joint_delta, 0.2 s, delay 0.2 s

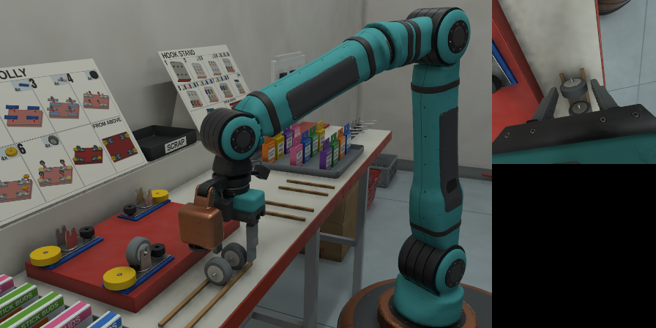R joints -57 4 107 0 70 -30, 392 517 38, -1 0 -100, -100 5 1, 62. Base. Camera 38 1196 447, 41 -86 -30, -90 -43 -2

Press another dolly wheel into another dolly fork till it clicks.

R500501506500493500500
